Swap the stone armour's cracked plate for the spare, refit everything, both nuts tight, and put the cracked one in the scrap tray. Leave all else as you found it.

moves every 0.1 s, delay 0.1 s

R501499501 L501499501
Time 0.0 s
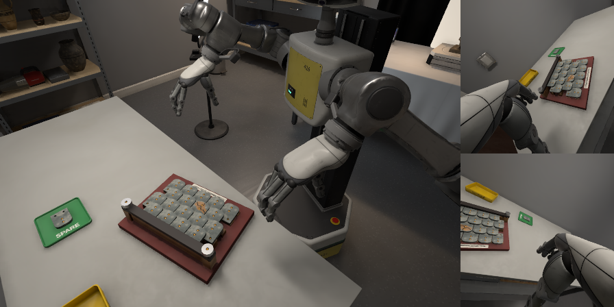C540 R469600431500600501406501467104t509490633i525612635m507613635r489613631e464559523 L527601340501600500594499534104t509510633i525388635m507387635r489387631e622602348

hold
Lr499511501
Lr499545493
Li501500500r500563468
Lr501553444
Lr502524450
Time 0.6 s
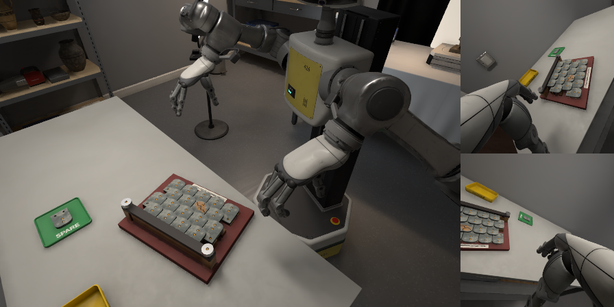C540 R469600431500600502406501467104t509490633i525612635m507613635r489613631e464559523 L527601340501600500594499534104t509510633i525388635m507387635r487445611e622602348

hold
Lr500500492
Lr500500498
hold
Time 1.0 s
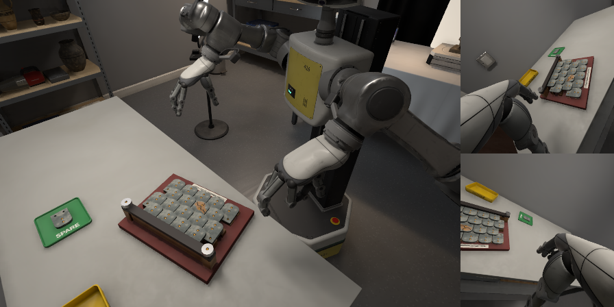C540 R469600431500600501406501467104t509490633i525612635m507613635r489613631e464559523 L527601340501600500594499534104t509510633i526388635m507387635r489457572e622602348

Rr500489501
Rr499455493
Ri501500500r499437468
Rr500447443
Rr500476450
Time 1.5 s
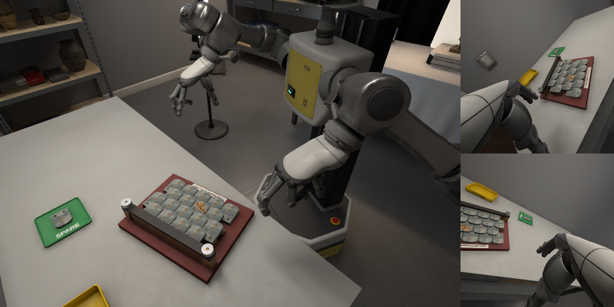C540 R469600431500600501406501467104t509490633i526612635m507613635r488547599e464559523 L527601340501600500594499534104t509510633i526388635m507387635r489457572e622602348

Rr501496473
hold
Rt500502501i500499500r501500498 Lt500498501i500501500
R496499508t501504501i500496501m500496500 L493498512t501496501i500504501m500504500
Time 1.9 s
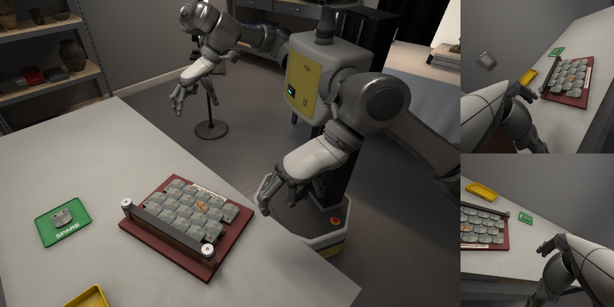C540 R469600431500600501406501467104t509490633i526612635m507613635r489543572e464559523 L527601340501600500594499534104t509510633i526388635m507387635r489457572e622602348

R490499516t500508502i500497501m500497500 L480498528t500492502m500503500r500500499
R485499523t500522504i499491503m500490501r500501497 L471497540t500477504i499510503m500510501r500500497
R484499524t500499500i500497500m500498500r500501500 L468497542t500501500i500503500m500502500r501500500
R486499521t500497498i500495499m500497500r500500501 L471498538t500504498i500504499m500503500r500500501
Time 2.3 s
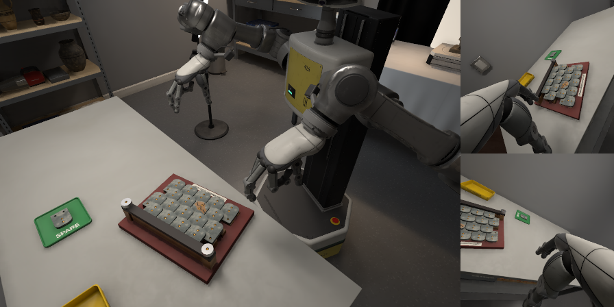C540 R464600439500600501406501467084t511504637i525604637m506605636r489544570e461559531 L516600353502600500594498534083t511495637i525396637m506395636r489457570e618588347

R489499517t500495497i500496498m500496499 L476499534t499505497i500504498m500504499
R490499515t501505499i500499499 L479499531t501495499
R489499517t501508500i500498500m500495500 L479497531t501492499i500505499m500505500e499401538
R487499521t501504500i500495500m500495500 L476496535t501497500m500505500e487405545
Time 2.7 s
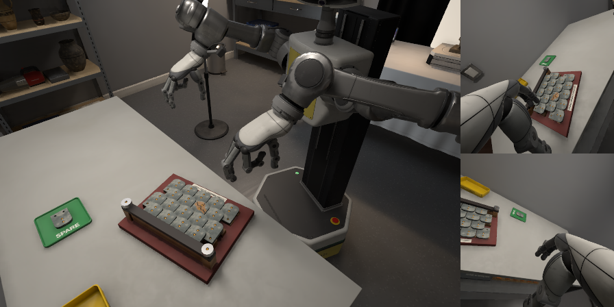C540 R459600445500600502406501467082t511503634i525601635m506601635r489543572e460560539 L506600365502600500594498534081t511497634i525401635m506399635r489457571e617556356

R486498523t501504500i500491500m500492500 L471498542t501496500i500505500m500508500
R484499523i500496500m500495500 L469498542t501496500i500505500m500505500
R484500522t501505500i500496500m500494500 L468498541t501492500i500508500m500506500e460463527
R485500522t501508500i500495500m500495500 L468499542t502491500i500505500m500505500e457480517
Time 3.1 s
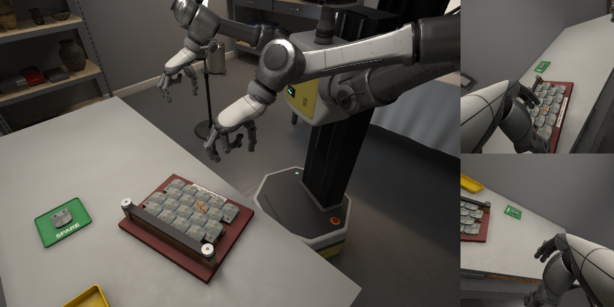C540 R452600454501600501406501467071t511507634i525594636m506594635r489543572e459562548 L494600382502600499594498534068t512491634i525408635m506406635r489457571e603530372

R485499522t502510500i500492500m500492500 L468499542t502489500i500506500m500508500e456492509
R485499523t502510500i500490500m500491500 L469499542t501496500i500505500m500509500e456498506
R485500523t501503500i500495500m500495500 L468499543t500497500i500505500m500505500e455500505
R485500524t500503500i500495500m500495500 L467498542t500497500i500505500m500505500e453503506
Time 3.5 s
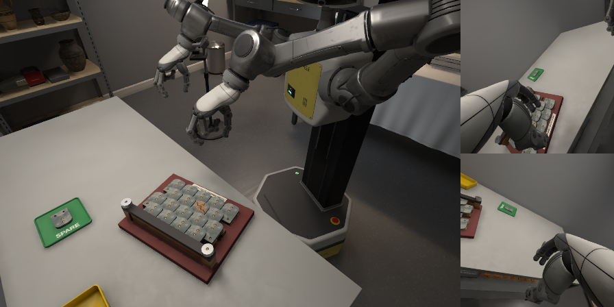C540 R445600463500600501406501467050t513518634i525584636m506584635r489543572e459563558 L480600399502600500594498534051t513483634i525415635m506416635r489457571e585528375

R487499521t500505499r500500499 L471498537t500497500i500502500m500502500e458505506
R491499516t501521496i499489498m500490497r500500497 L479499529t501483497i500509499m500509498r500499498e467509502
R494499511t500501500i500499500m500499500r500500499 L485499521t500501500i500501500m500501500r501500500e472517494
R494499510r500500501 L487499518t500502500e470530485
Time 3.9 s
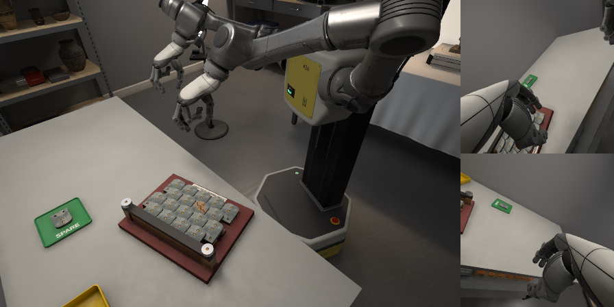C540 R441600470501600501406501467030t515530632i525576635m506577634r489543570e459564565 L470600411502600500594499534034t515473633i525422635m506422634r489456570e571531376

R494499509i501505501 L488499516t499507501r500500501e468543478
R496500506 L492500510e477535483
Le490517492
hold
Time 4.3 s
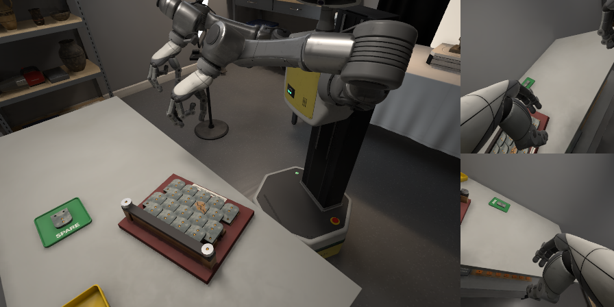C540 R438601472501600501406501467044t514520634i526581635m506581635r489544571e460565568 L466600415501600500594499534044t514480634i525418635m506419635r489456571e563543370

R502498501
hold
hold
B502500503
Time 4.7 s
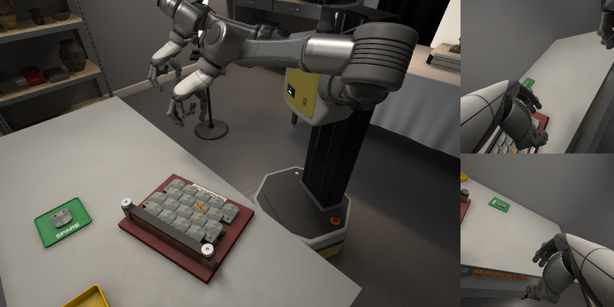C540 R439600472500600501406501467044t514520634i526581635m506581635r489544571e460565568 L466600415501600500594499534044t514480634i525418635m506419635r489456571e563543370

B509500511
L501499500 B518500523
B527500535
B536500545
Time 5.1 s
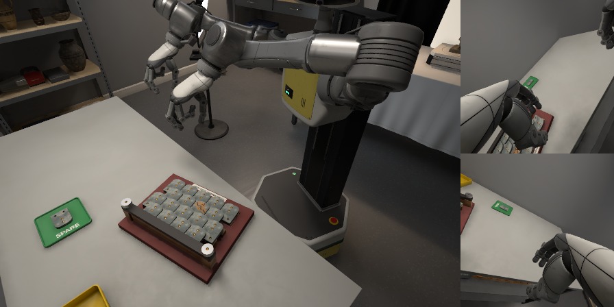C540 R435600462500600501408501462044t514520634i526581635m506581635r489544571e450565558 L466599406501600500592499539045t514480634i525418635m506419635r489456571e564543366

B544501555
B549501563
B553502568
B555502570
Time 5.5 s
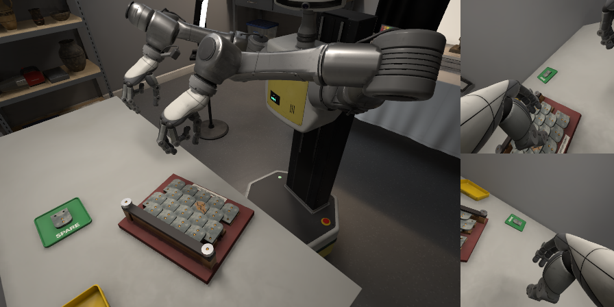C540 R426601428500600501416501446044t514520634i526581635m506581635r489544571e425565525 L466600378501600500584499555045t514480634i525418635m506419635r489456571e570543356

B556502571
B554502569
B551502564
B546501558
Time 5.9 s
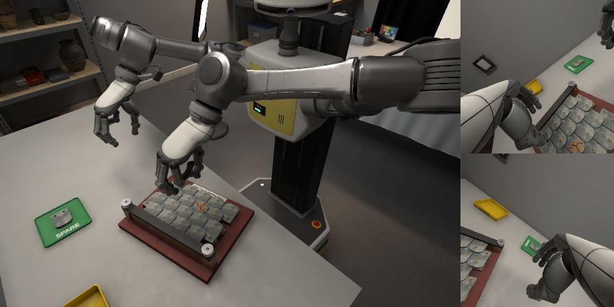C540 R423601387500600502428501431044t514520634i526581635m506581635r489544571e403565483 L472600347501600501572499570045t514480634i525418635m506419635r489456571e579543346

B539500550
B531500540
B522500528
B512500515
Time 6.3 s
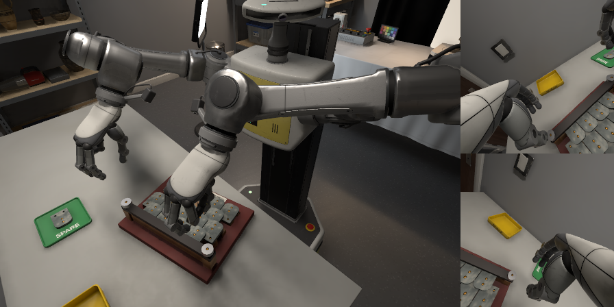C540 R426601363500600502437501423044t514520634i526581635m506581635r489544571e394565456 L479600329501600501563499578045t514480634i525418635m506419635r489456571e585543341

hold
hold
hold
hold
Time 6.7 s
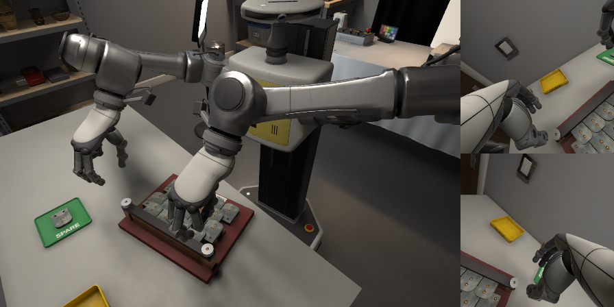C540 R426600362500600501437501422044t514520634i526581635m506581635r489544571e393565454 L480599328501600500562499578045t514480634i525418635m506419635r489456571e586543340

hold
hold
hold
hold
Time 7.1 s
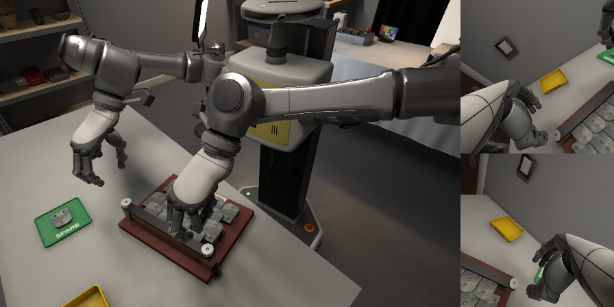C540 R426600362500600502437501422044t514520634i526581635m506581635r489544571e393565454 L480600328501600501562499578045t514480634i525418635m506419635r489456571e586543340

L501499501
L503499499
L506497497
L511495495500501499500e508496504
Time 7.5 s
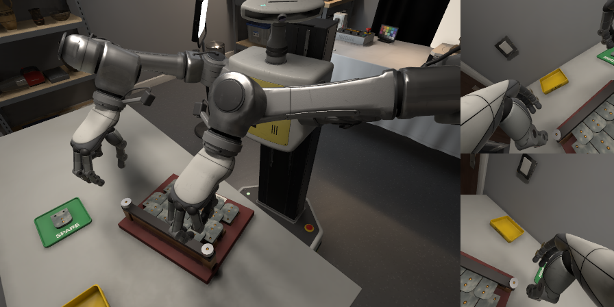C540 R426600362500600501437501422044t514520634i526581635m506581635r489544571e393565454 L481599327501600501562499578045t514480634i525418635m506419635r489456571e587543340

L517493493e513493506
L521491491501502499500e518493508
L525490489502502499500e522493509
L529489488502503499500e526494510
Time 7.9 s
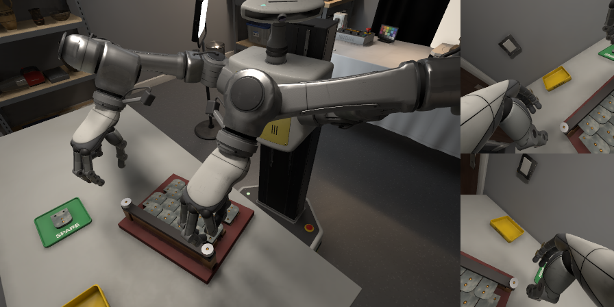C540 R426600362500600501437501422044t514520634i526581635m506581635r489544571e393565454 L489597323502600502564497577045t514480634i525418635m506419635r489456571e595540344

L533488488503503500500e530495511
L536488488504503502500e534498513
L538487489504504504500e537501514
L538488491505506506500e539506514
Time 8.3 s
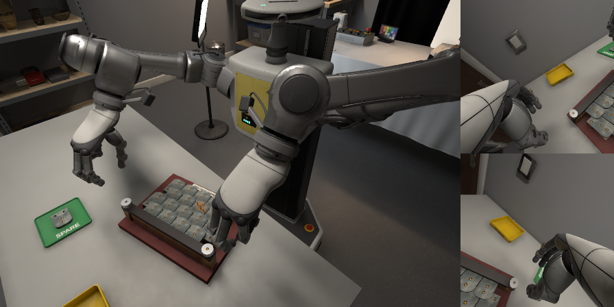C540 R426600362500600501437501422044t514520634i526581635m506581635r489544571e393565454 L503592318499600507568495573045t514480634i525418635m506419635r489456571e610540349

L538490493506507508500e541511513
L536492494506507511500e541517512
L532493497506509514500e540522510
L528496499506510516500e537528508
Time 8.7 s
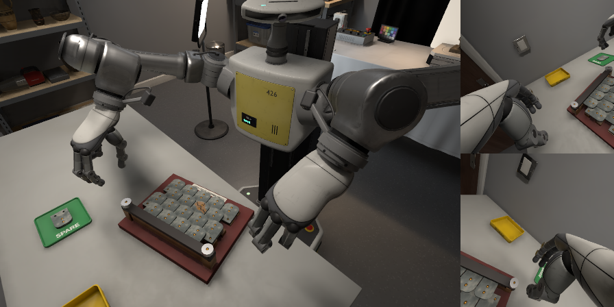C540 R426600362500600501437501422044t514520634i526581635m506581635r489544571e393565454 L517589316485598516576501565045t514480634i525418635m506419635r489456571e628547355

L524498500505510517500e534534505
L519500499504511518500e528539501
L514501498502511517500e521541496
L510504496500511515500e514542492
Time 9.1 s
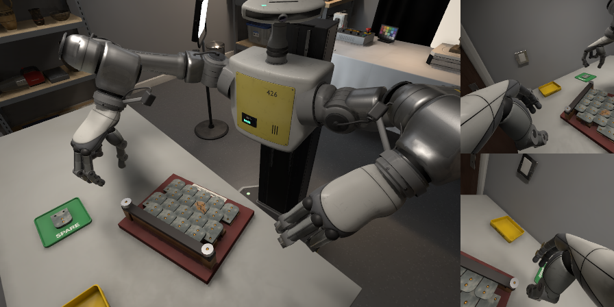C540 R426600362500600501437501422044t514520634i526581635m506581635r489544571e393565454 L525588315464590525583519553045t514480634i525418635m506419635r489456571e641565355

L506508495499511512500e507541488
L501511496498512509500e499540484
L494513498497514508500e491539480
L486514501496516507500e484539476
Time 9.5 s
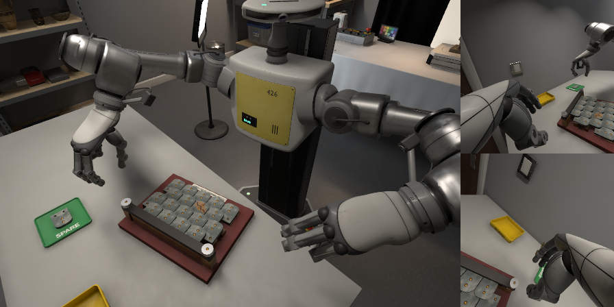C540 R426600362500600501437501422044t514520634i526581635m506581635r489544571e393565454 L525593313455584530587533537045t514480634i525418635m506419635r489456571e642582349

L479514505495517506500e476536472
L473514508494519505500e470532470
L468513511493520504500e464528469
L466512513492520502500e459521470
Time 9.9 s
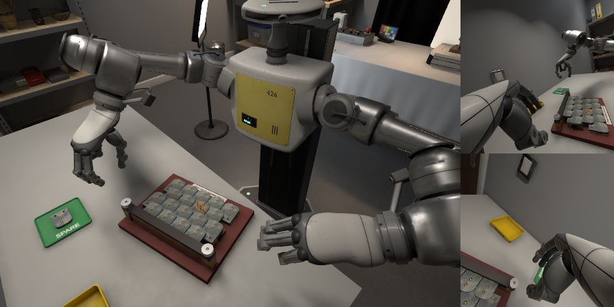C540 R426600361499600501437501422044t514520634i526581635m506581635r489544571e393564454 L514599315458584535590542510045t514480634i525418635m506419635r489456571e631595337

L466513514490520500500e457516472
L467510513489520498500e455508474
L468508513488520496500e454502476
L470507513487519495500e454496479
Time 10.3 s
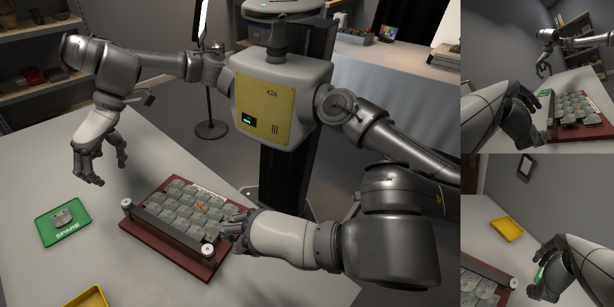C540 R426600362500600502437501422044t514520634i526581635m506581635r489544571e393564454 L501604320470590532590538477045t514480634i525418635m506419635r489456571e612599327

L472506512487518495500e455493482
Re500502500 L475504511486517494500e456490485
L478502511487516494500e458487488
L480500510487515494500e461485491
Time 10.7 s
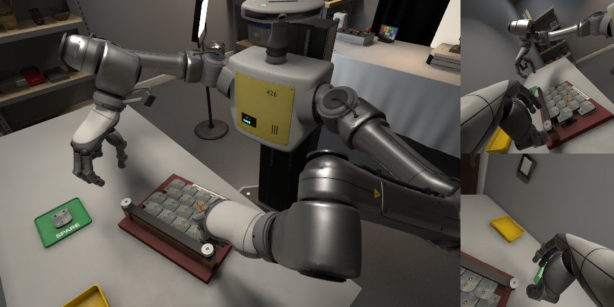C540 R426600362500600502437501422044t514520634i526581635m506581635r489544571e393565454 L490607323485597521583523449045t514480634i525418635m506419635r489456571e595594320

L482499509488514495500e464485493
L485498508489512495500e468485495
L488498507490510495500e473487497
L490496506492509496500e476487498
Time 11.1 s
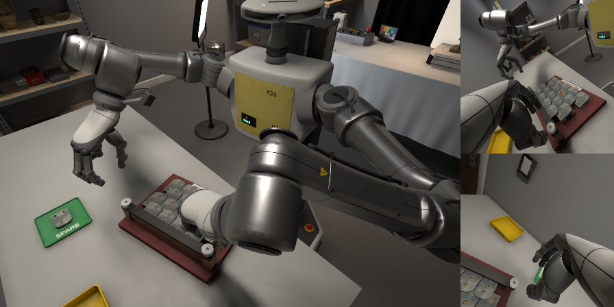C540 R426600362500600502437501422044t514520634i526581635m506581635r489544571e393564454 L484607325496600507573508432045t514480634i525418635m506419635r489456571e583588318

L492497506494508497500e480490499
L494497504495506498500e485492500
L497498503496503498500
L498498502
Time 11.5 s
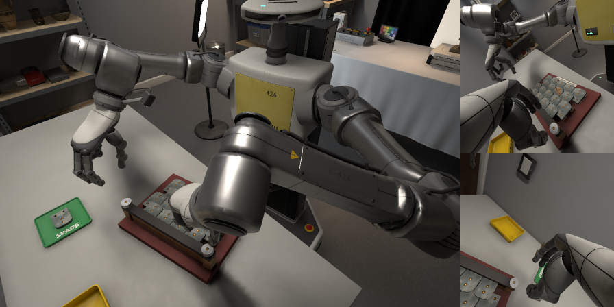C540 R426601362500600502437501422044t514520634i526581635m506581635r489544571e394565454 L481606326500600500567500426045t514480634i525418635m506419635r489456571e577584318

hold
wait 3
L501499501
L501498501
L501498502
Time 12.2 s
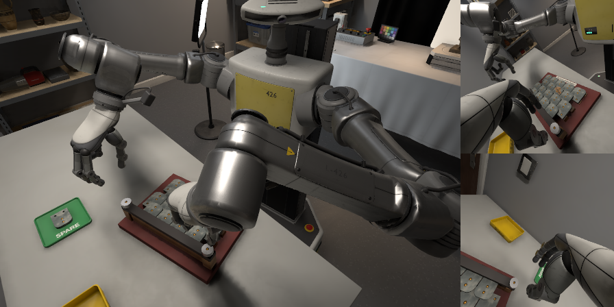C540 R426600362500600501437501422044t514520634i526581635m506581635r489544571e394565454 L481606326500600500567500426045t514480634i525418635m506419635r489456571e577584318

hold
hold
hold
R501501501500507500500
R501502501500515500500
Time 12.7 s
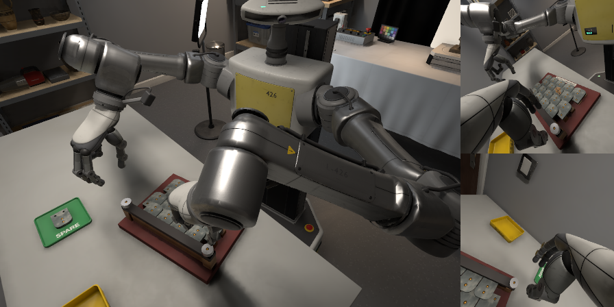C540 R426600362500600501437501423044t514520634i526581635m506581635r489544571e394565453 L481606327500600500567500426045t514480634i525418635m506419635r489456571e577584318

R502502500500519500500
R502502500500519500500
R501502501500519501500
R501502501500518501500e510490484
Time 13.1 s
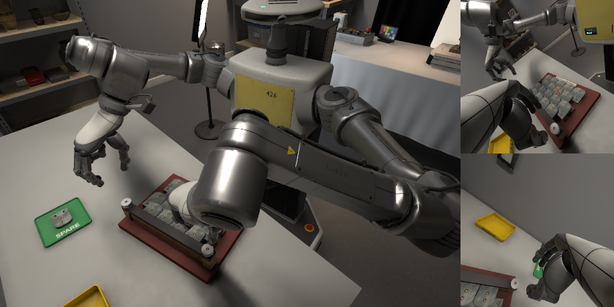C540 R426602361501600501419501442044t514520634i526581635m506581635r489544571e397562447 L482606327500600500567500426045t514480634i525418635m506419635r489456571e577584318

R502502501500518500500e512484486
R502502501500518500500e513482487
R501502501501519501500e514483487
R501501501501519500500e515484486
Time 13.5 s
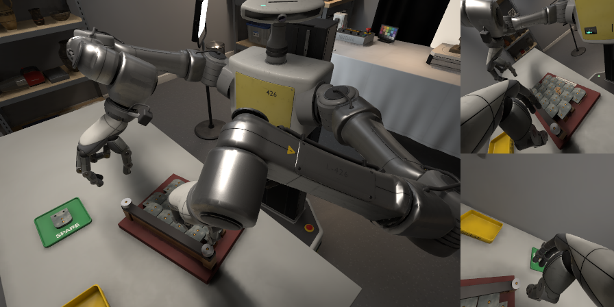C540 R426603361501600501406501465044t514520634i526581635m506581635r489544571e402555443 L482606327500600500567500426045t514480634i525418635m506419635r489456571e577583318

R501501500500518500500e516485487
R501501500500518500500e516486487
R502502501500518501500e516487486
R502502501500518501500e516487486
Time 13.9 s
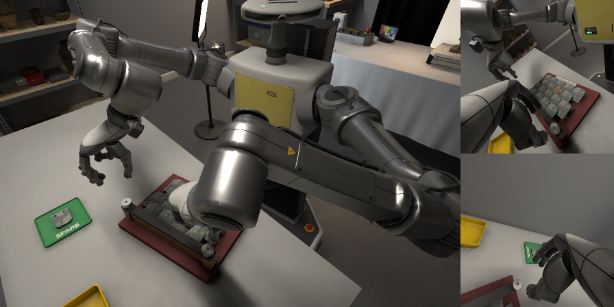C540 R426604361501600501400501492044t514520634i526581635m506581635r489544571e409549438 L482606327500600500567500426045t514480634i525418635m506419635r489456571e577584318

R502502501500518500500e516489487
R501501501500519500500e516490487
R501501502500519500500e516491487
R500502502500518500500e516492487
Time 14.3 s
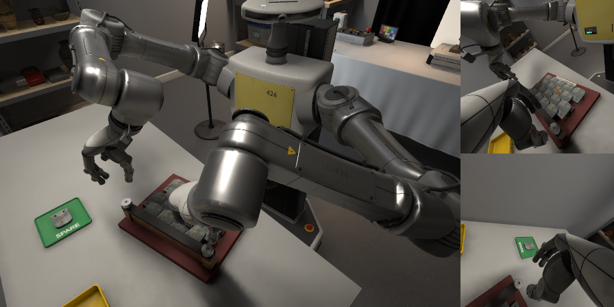C540 R427605361501600501402500518044t514520634i526581635m506581635r489544571e415544433 L482606327500600500567500426045t514480634i525418635m506419635r489456571e577583318

R500503501500518500500e516494487
R500502501500518500500e516495487
R501502501500519500500e515496487
R501502501500519500500e515496487
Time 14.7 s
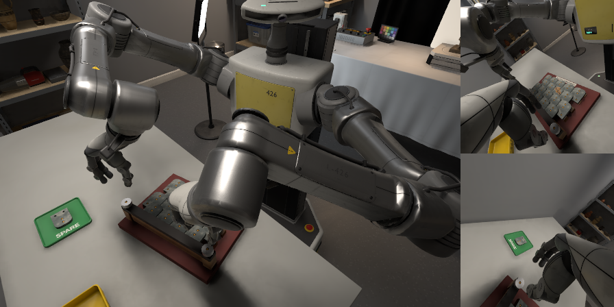C540 R427606361501600501410500543044t514520634i526581635m506581635r489544571e422541429 L482606327500600500567500426045t514480634i525418635m506419635r489456571e577584318

R501502502500518500500e514497488
R501502502500518500500e514498489
R500502502500518500500e513500489
R500502501500517500500e512501489
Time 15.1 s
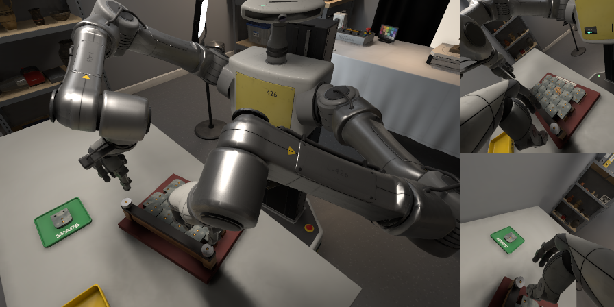C540 R427608361501600501425500566044t514520634i526581635m506581635r489544571e427539425 L482606327500600500567500426045t514480634i525418635m506419635r489456571e577584318

R500500501500511500500e508501492
hold
hold
R500500502
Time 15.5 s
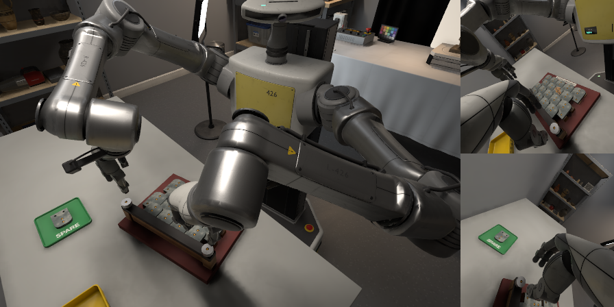C540 R427608361501600501434500575044t514520634i526581635m506581635r489544571e429538423 L482606327500600500567500426045t514480634i525418635m506419635r489456571e577583318

hold
hold
R500499502
R500499503
hold
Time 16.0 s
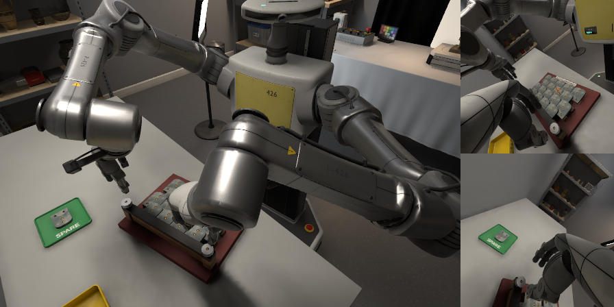C540 R427608361501600501434500575044t514520634i526581635m506581635r489544571e429538424 L482606327500600500567500426045t514480634i525418635m506419635r489456571e577583318

hold
hold
R500501501500508500500e506501494 L500501501500508500500
R500503501500516500500e508504490 L500502502500516500500
R500503501500520500500e505509489 L500504501500520500500
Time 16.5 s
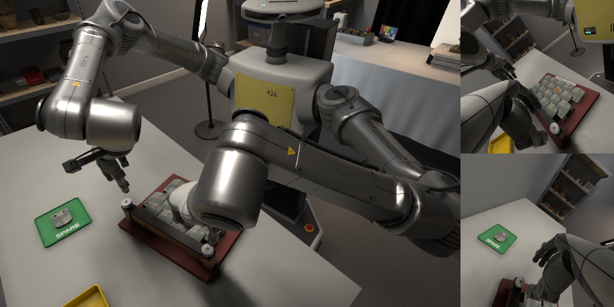C540 R427609361501600501440500580044t514520634i526581635m506581635r489544571e431538422 L482606326500600500561500421045t514480634i525418635m506419635r489456571e574584318

R500503501500519500500e501513490 L499504501499520500500
R499503501500519500500e499514491 L499503502499520499500
R500504502499519500500 L500503502500520499500
R500503502499520500500 L500504502500519500500
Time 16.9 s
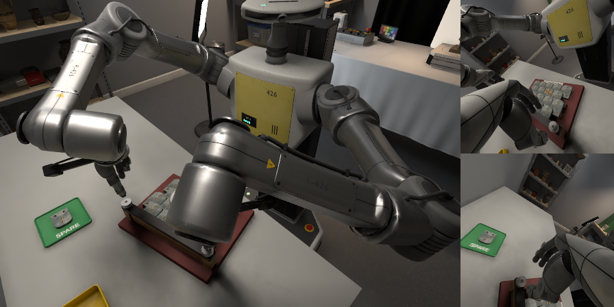C540 R427610361501600500464500593044t514520634i526581635m506581635r489544571e430542419 L481608326500600499536499407045t514480634i525418635m506419635r489456571e566586318

R500503502500520500500 L501504502500519500500
R500503502500519499500 L501503502499519499500e479500502
R500503502500519499500 L500503502499520499500e481491503
R499503502500519500500 L499504503499520500500e485483504
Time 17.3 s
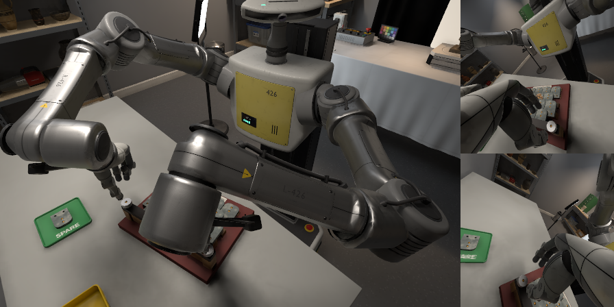C540 R427612362501600500492500600044t514520634i526581635m506581635r489544571e428547418 L482610326500600499509499400045t514480634i525418635m506419635r489456571e559586318

R500503502500519500500 L499504503500519500500e485480504
R501504502500520500500 L501504502500519499500e485481505
R500504502500520500500 L501503502500519500500e484481505
R500504502499519500500 L500504502499519500500e484482506
